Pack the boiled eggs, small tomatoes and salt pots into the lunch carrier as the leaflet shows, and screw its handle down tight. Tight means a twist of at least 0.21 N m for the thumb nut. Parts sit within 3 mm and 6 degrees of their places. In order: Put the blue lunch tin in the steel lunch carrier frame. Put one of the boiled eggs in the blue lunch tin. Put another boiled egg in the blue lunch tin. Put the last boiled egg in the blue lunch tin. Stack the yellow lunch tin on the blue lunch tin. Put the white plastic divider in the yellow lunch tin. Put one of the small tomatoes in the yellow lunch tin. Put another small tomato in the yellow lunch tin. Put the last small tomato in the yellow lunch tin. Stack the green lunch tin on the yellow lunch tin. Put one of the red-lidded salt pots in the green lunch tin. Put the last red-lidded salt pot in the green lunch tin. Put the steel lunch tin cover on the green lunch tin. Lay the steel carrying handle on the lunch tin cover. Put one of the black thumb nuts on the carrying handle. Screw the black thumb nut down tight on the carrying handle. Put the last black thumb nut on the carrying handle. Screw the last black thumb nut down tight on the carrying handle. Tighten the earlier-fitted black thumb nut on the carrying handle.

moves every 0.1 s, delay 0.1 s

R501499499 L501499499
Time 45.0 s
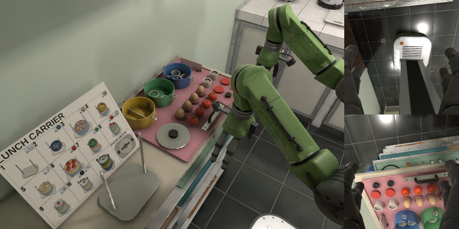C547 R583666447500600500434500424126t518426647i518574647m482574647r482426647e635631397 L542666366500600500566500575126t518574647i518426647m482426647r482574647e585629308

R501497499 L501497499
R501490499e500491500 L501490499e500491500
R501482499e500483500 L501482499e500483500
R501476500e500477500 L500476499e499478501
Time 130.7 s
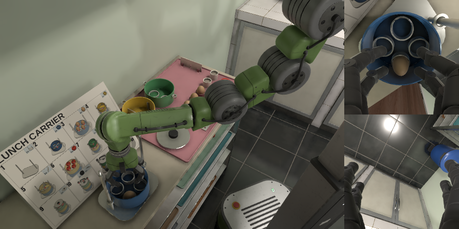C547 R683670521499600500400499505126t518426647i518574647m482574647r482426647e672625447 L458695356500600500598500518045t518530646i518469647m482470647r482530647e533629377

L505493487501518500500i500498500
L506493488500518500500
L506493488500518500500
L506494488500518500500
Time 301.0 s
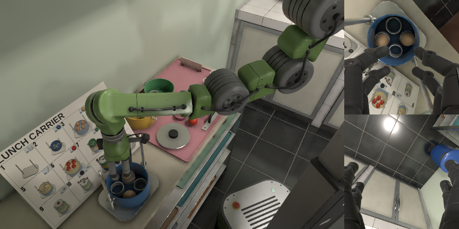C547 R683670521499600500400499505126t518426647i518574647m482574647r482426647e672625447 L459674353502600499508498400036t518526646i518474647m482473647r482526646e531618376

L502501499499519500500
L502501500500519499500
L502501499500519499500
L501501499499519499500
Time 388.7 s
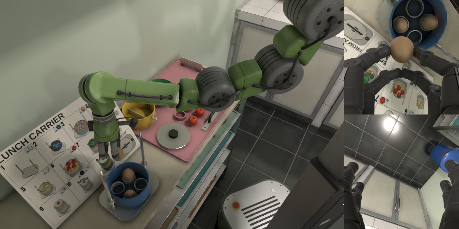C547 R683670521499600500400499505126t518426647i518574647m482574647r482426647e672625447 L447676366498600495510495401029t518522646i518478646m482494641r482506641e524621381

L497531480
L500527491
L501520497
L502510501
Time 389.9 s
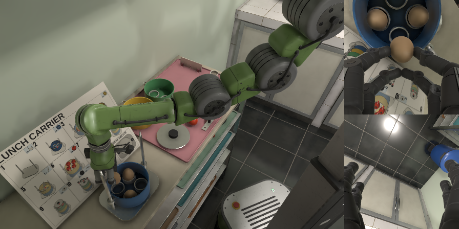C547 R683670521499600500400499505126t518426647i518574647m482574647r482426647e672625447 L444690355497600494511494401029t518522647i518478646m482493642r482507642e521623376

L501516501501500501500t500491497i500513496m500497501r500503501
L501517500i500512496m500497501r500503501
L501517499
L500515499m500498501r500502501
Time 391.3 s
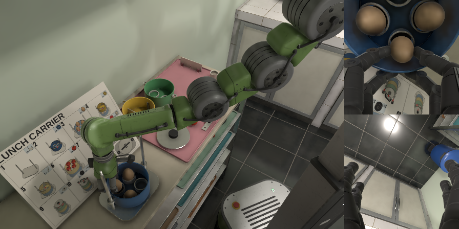C547 R683670521499600500400499505126t518426647i518574647m482574647r482426647e672625447 L444703356496600495511495401030t518523647i518477647m482488644r482513644e520625376

hold
hold
L502500500499500500500
L502503501498501500500
L503504501498501500500
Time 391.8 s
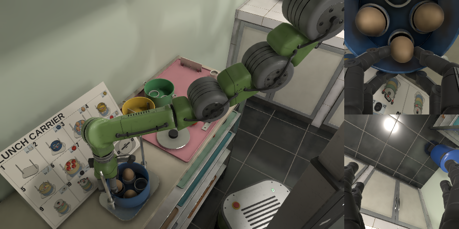C547 R683670521499600500400499505126t518426647i518574647m482574647r482426647e672625447 L444703356496600494511495401030t518523647i518477647m482488644r482513644e520626376

L503503500
hold
hold
hold
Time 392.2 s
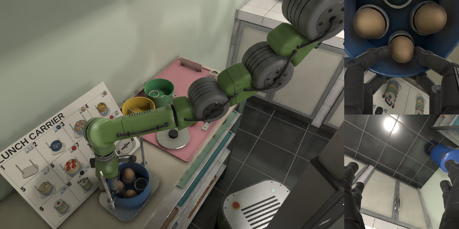C547 R683670521499600500400499505126t518426647i518574647m482574647r482426647e672625447 L445705356496600492510493401030t518523647i518477647m482488643r482513644e521626377

hold
L502500500
L502500499
L502500499
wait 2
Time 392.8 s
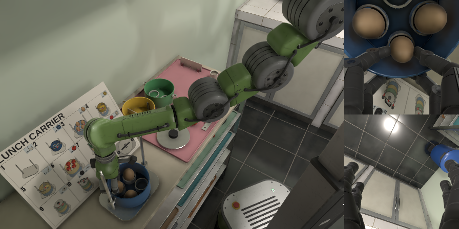C547 R683670521499600500400499505126t518426647i518574647m482574647r482426647e672625447 L445705356496600493510493401030t518523647i518477647m482488643r482513644e521627377

L501499500500500499500
L501498500500500498500
L501499500500500498500
hold
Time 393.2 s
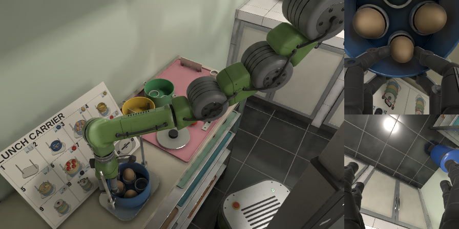C547 R683670521499600500400499505126t518426647i518574647m482574647r482426647e672625447 L445705356498600493510493401030t518523647i518477647m482488643r482513644e520626377

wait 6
L501498499
Lt500491497i500510497m500499501
hold
hold
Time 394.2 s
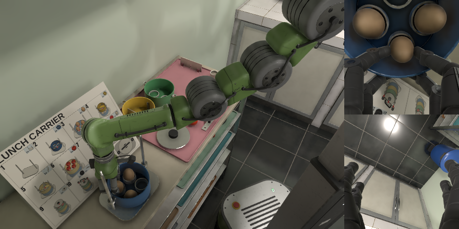C547 R683670521499600500400499505126t518426647i518574647m482574647r482426647e672625447 L445705356499600493510493401030t518523647i518477647m482487644r482513644e519625376

Lt500496499i500506499
Lt500501500i500501500m500500499
Li500499500r500501500
Lt500502500i500499500m500498500r500502500
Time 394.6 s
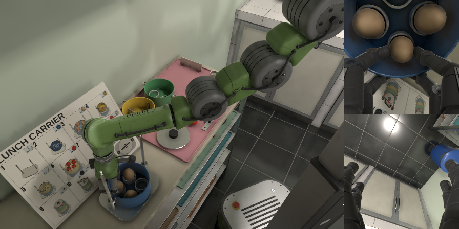C547 R683670521499600500400499505126t518426647i518574647m482574647r482426647e672625447 L445705356499600493510493401032t518524647i518476647m482487644r482513644e519625376

Lt500502500i500498499m500497500r500503500
Lr500503500
Lt500501500i500499500m500497500
Li500501500
Lt500499500
Li500501500
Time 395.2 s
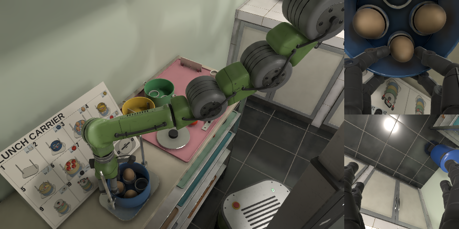C547 R683670521499600500400499505126t518426647i518574647m482574647r482426647e672625447 L445705356499600493510493401034t518525647i518475646m482483644r482516644e519625376

Lm500499501
Lm500500501
Lm500501500
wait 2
L501494499
L501487500
L501479500
L504475501m500495501r500505501
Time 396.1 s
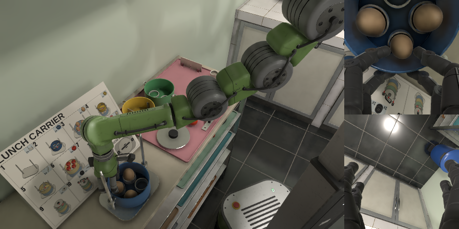C547 R683670521499600500400499505126t518426647i518574647m482574647r482426647e672625447 L445702356499600492510493401034t518525647i518475646m482484644r482516644e519625377

L514480503501499500500m500493502r500507502
L525489507503498499500
L532495509504497499500m500495502r500504502
L533496509505497499500r500503501
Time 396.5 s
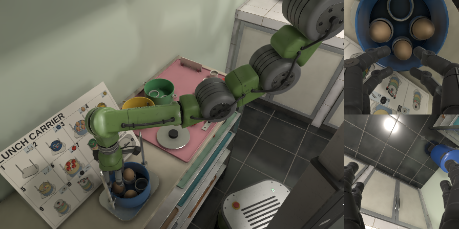C547 R683670521499600500400499505126t518426647i518574647m482574647r482426647e672625447 L451695358499600495512495401034t518525647i518475646m482478646r482522645e526628378

L529498507504498499500
L522498506503499499500
L513499503
hold
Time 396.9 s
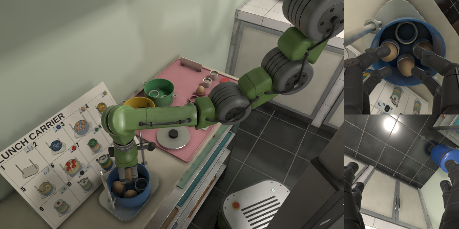C547 R684670521499600500400499505126t518426647i518574647m482574647r482426647e672625447 L461694362499600499515500401034t518525647i518475646m482476647r482524646e536632379

hold
hold
hold
L501485499
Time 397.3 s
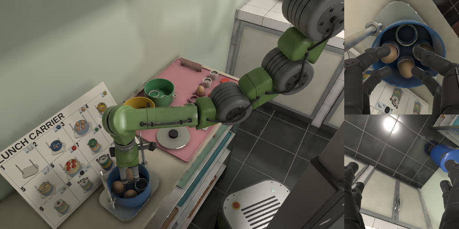C547 R683670521499600500400499505126t518426647i518574647m482574647r482426647e672625447 L462694362499600500515500401034t518525647i518475646m482476647r482524646e537633379

L501469499
L501457499500499500500
L501454499
L500452499e494477499
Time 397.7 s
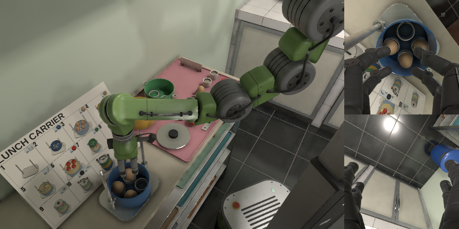C547 R683670521499600500400499505126t518426647i518574647m482574647r482426647e672625447 L462682361499600500515500401034t518525647i518475646m482476647r482524646e537630379

L500452499e494474498
L501452499
L502454501
L505454505
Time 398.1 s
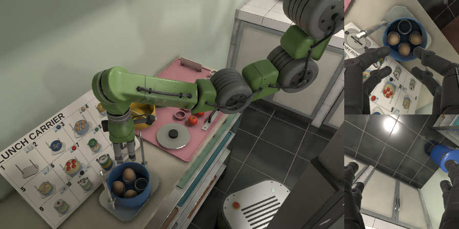C547 R683670521499600500400499505126t518426647i518574647m482574647r482426647e672625447 L462662361499600500516500401034t518525647i518475646m482476647r482525646e535621379

L509458512t500502500i500497500m500497500r500503500e505467505
L518471525500502499500t500504500i500496500m500495500r500505500e516475511
L526486537501503499500r500504500e525490516
L530501545501503500500e529505517
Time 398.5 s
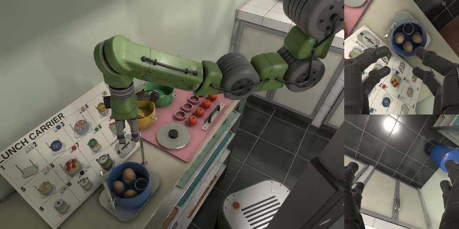C547 R683670521500600500400500505126t518426647i518574647m482574647r482426647e672625447 L466648369499600500514500401039t518528647i518473646m482473647r482528646e537610381

L531509547501502499500
L531515547501502498500
L529517547501503496500
L528518547500503493500
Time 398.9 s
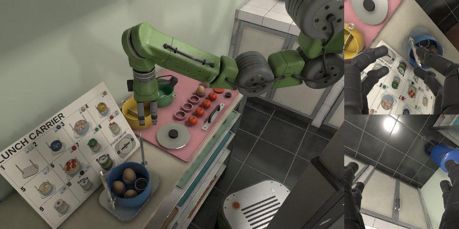C547 R684670521499600500400499505126t518426647i518574647m482574647r482426647e672625447 L478652389500600500511500401042t518529647i518471646m482471647r482529646e550613388

L527517547499502491500
L526517547499503491500
L525517547499503492500
L525517548498503494500
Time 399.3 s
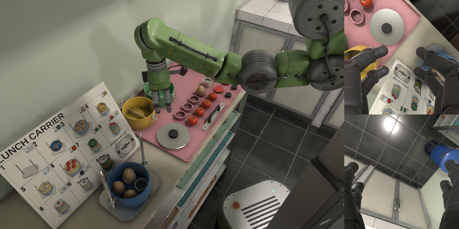C547 R683670521499600500400499505126t518426647i518574647m482574647r482426647e672625447 L489659408511599498506497400042t518529647i518471646m482471647r482529646e555615393

L525517548498503497500
L526519548499504500500e509513510
Re500500500 L527520548500504503500e512515508
L527520547503504507500
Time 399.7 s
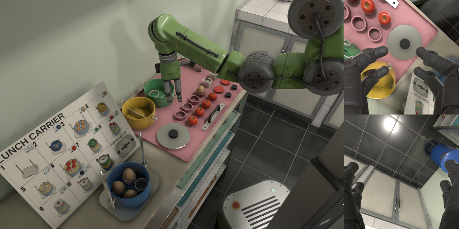C547 R683670521499600500400499505126t518426647i518574647m482574647r482426647e672625447 L499667429514599494501493400042t518529647i518471646m482471647r482529646e557619398

Re500498501 L526518546507503511500e521523498
L525517546508503510500
L524518547506503507500
L523518548505503504500
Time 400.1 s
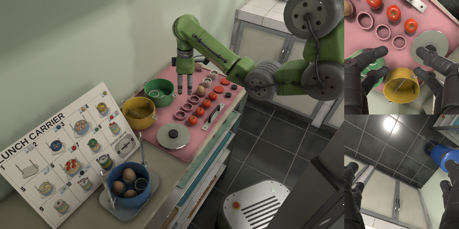C547 R684670521499600500400499505126t518426647i518574647m482574647r482426647e672624447 L509674449501600500497500400042t518529647i518471646m482471647r482529646e565627399

L522518550504503502500
L521517551503502501500
L522516551502502501500
L522517549502503500500
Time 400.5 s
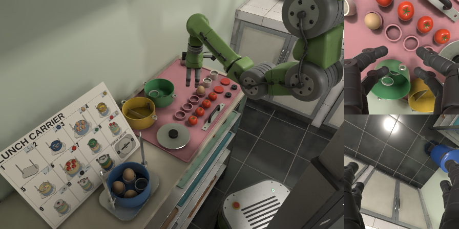C547 R684670521499600500400499505126t518426647i518574647m482574647r482426647e672624447 L518682470498600502493502400042t518529647i518471646m482471647r482529646e564633405

L520519545502503500500
L514526531
L507532517502501500500
L502530505
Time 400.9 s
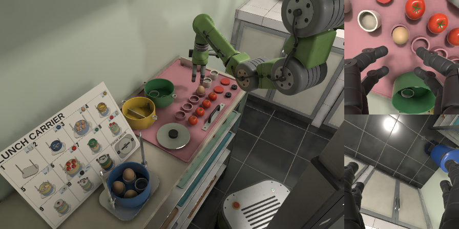C547 R684670521499600500400499505126t518426647i518574647m482574647r482426647e672625447 L525692486498600502490502400042t518529647i518471646m482471647r482529646e562635416

L500522501
L500511499
hold
L500500499
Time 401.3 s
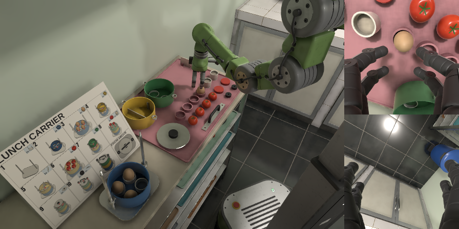C547 R684670521499600500400499505126t518426647i518574647m482574647r482426647e672624447 L525699487498600504490503401042t518529647i518471646m482471647r482529646e562637416

hold
L500501499
L499507498
L499514498501501501500
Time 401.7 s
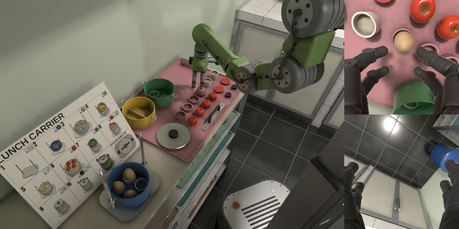C547 R684670521499600500400499505126t518426647i518574647m482574647r482426647e672624447 L525700487498600504490504401042t518529647i518471646m482471647r482529646e562637416

L500518498
L500517498
L500513498
L500508499
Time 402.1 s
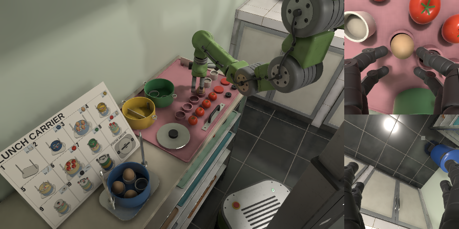C547 R684670521499600500400499505126t518426647i518574647m482574647r482426647e672624447 L525707486497600504489504401042t518529647i518471646m482471647r482529646e563639415

hold
L500501499
hold
hold
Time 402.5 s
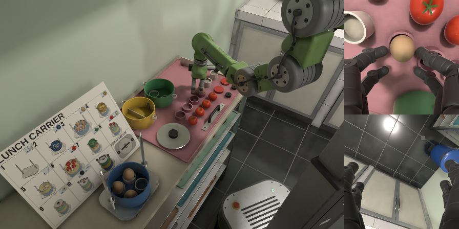C547 R684670521499600500400499505126t518426647i518574647m482574647r482426647e672624447 L525709487497600505489504401042t518529647i518471646m482471647r482529646e563640415

hold
hold
hold
L499500499
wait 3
L501499499t500498500i500502500m500502500r500498500
L502499499t500494499i500507499m500508499r500493499
Lt500498500i500501500m500502500r500499500
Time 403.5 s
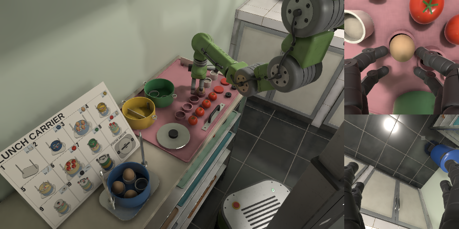C547 R684670521499600500400499505126t518426647i518574647m482574647r482426647e672624447 L525709487497600505489504401041t518529647i518472646m482471647r482529646e563640415

L501499499r500500501
hold
Lt500501500r500501500
Lt500498500i500502500m500502500r500497500
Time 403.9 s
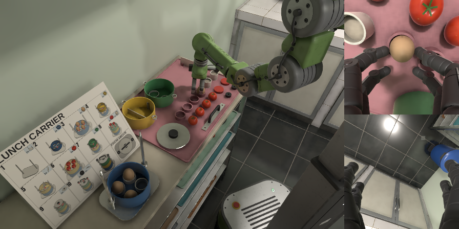C547 R684670521499600500400499505126t518426647i518574647m482574647r482426647e672624447 L525709487497600505489504401037t518526647i518473646m482474647r482527647e563640415

Lt500496499i500504499m500505499r500494499
Lt500498500i500502500m500502500r500498500
hold
Li500499500m500502500r500498500
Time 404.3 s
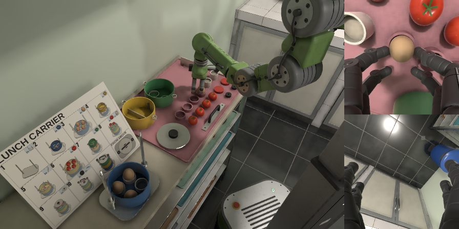C547 R684670521499600500400499505126t518426647i518574647m482574647r482426647e672624447 L525709487497600505489504401035t518525647i518474646m482476646r482524647e563640415

Lm500508500r500492500
Lt500499500i500501500m500506500r500494500
Lt500492498i500511498m500508498r500492498
Lt500485495i500520494m500514494r500486494
Lt500482493i500525491m500519491r500481491
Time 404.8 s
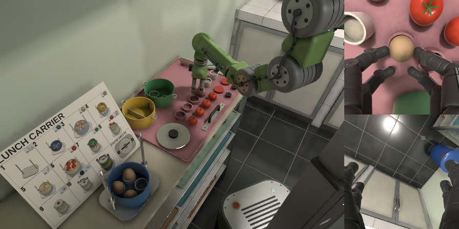C547 R684670521499600500400499505126t518426647i518574647m482574647r482426647e672624447 L525709487497600505489504401033t518524647i518475646m482483646r482517646e563640415

Lm500514493r500485493
Lt500482494i500525491m500509496
Lm500507497r500493497
hold
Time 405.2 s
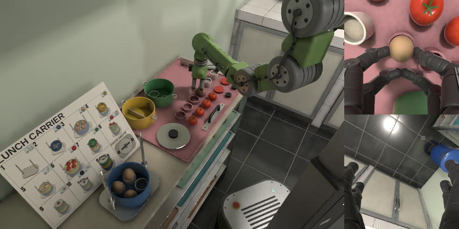C547 R684670521499600500400499505126t518426647i518574647m482574647r482426647e672624447 L525709487497600505489504401030t518522646i518476646m482494641r482506641e563640415

hold
L500496499
L501492499
L501487499
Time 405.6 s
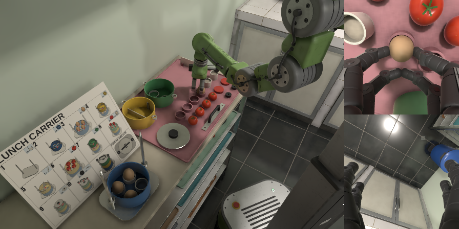C547 R684670521499600500400499505126t518426647i518574647m482574647r482426647e672624447 L525709486497600505489504401030t518522646i518476646m482494641r482506641e563640415

L500484499
L500484498
L500486499
L500491499
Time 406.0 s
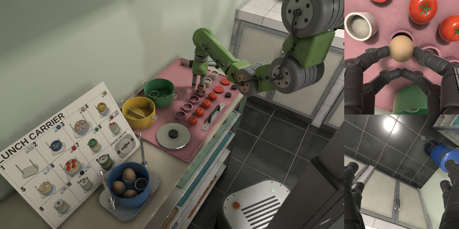C547 R684670521499600500400499505126t518426647i518574647m482574647r482426647e672624447 L525703486497600505489505401030t518522646i518476646m482494641r482506641e563639415

L500496500
hold
hold
L490488496500505500500
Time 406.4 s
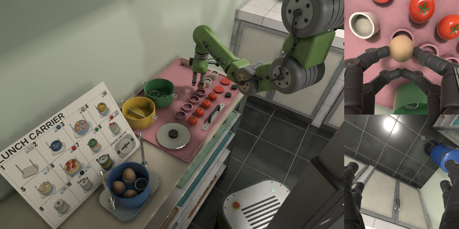C547 R684670521499600500400499505126t518426647i518574647m482574647r482426647e672624447 L525701487497600505489505401030t518522646i518476646m482494641r482506641e563638415

L479476493500510500500
L468467492500515500500
L462464491499518500500
L458460490499519500500
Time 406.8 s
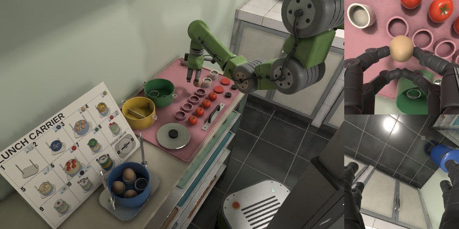C547 R684670521499600500400499505126t518426647i518574647m482574647r482426647e672624447 L518693485498600505477505403030t518522646i518476646m482494641r482506641e560636415

L458460489499519500500
L459460488500519500500
L459460487500520500500
L460461485499520500500
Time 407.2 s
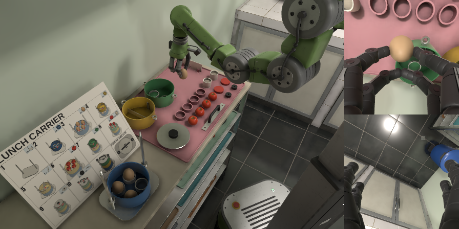C547 R684670521499600500400499505126t518426647i518574647m482574647r482426647e672624447 L501677480499600506451505413030t518522646i518476646m482494641r482506641e551627419

L462464483499520500500
L464468479500519500500
L466473475500519501500
L469477473500519501500e483476495
